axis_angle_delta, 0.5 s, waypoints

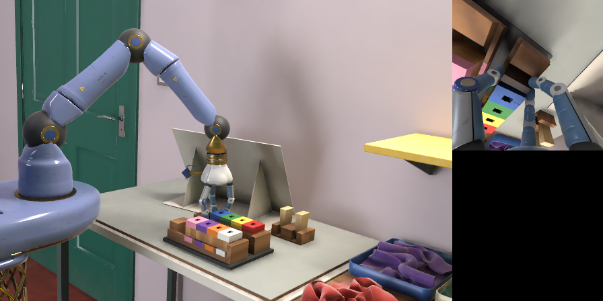R 456 -270 82, 2 -4 -100, 100 9 2, 35, tips 0 -51 148, 8 6 147, -10 12 149. Base. Camera -636 -1270 574, 73 65 -20, 67 -74 6

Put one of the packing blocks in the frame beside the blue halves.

position: 0.0 0.1 0.0; rotation: -0.17 0.84 0.52 0.1; gripper: 4.6; thumb: 0.0 -1.0 -0.1; index: 0.3 0.2 0.0; middle: -0.7 -0.3 0.0
base: 0.0 0.0 0.0
